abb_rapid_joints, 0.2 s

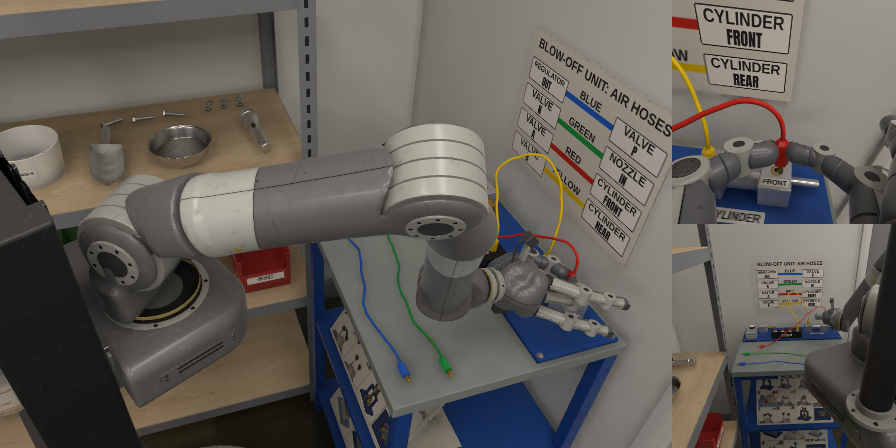R joints 58 63 32 116 7 -75 82, 696 -312 121, 91 -36 -22, -35 -93 5, 6, tips 0 -18 158, 30 106 170, 0 12 161, -30 108 169. Torso joints 854. Base. Camera -125 -590 870, 51 58 -64, 75 -66 1
MoveAbsJ [58.3,63.0,31.6,115.6,7.5,-75.1,81.6], vmax, fine, tool0;
g_MoveTo 6.0;
Set_thumb [0.0,-17.8,158.0];
Set_index [30.3,105.7,170.2];
Set_middle [0.0,11.5,160.7];
Set_ring [-30.3,107.9,169.4];
Set_torso [854.2];
Set_base [0.0,0.0,0.0];

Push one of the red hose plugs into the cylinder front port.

MoveAbsJ [57.9,67.6,33.4,111.8,9.8,-79.0,83.0], vmax, fine, tool0;
g_MoveTo 0.0;
Set_thumb [0.0,-4.8,150.0];
Set_index [30.3,103.9,171.5];
Set_middle [0.0,-8.4,147.7];
Set_ring [-30.3,104.1,171.4];
